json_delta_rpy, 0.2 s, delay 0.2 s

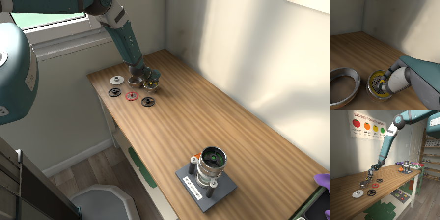R 564 368 37, -6 32 -95, 98 17 0, 1, tips 15 34 125, 16 56 126, 7 44 66. Camera 259 -436 718, 30 62 -72, 90 -43 0

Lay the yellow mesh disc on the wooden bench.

{"arm": {"position": {"x": -0.1, "y": 0.1, "z": 0.8}, "grip": 0.00}}
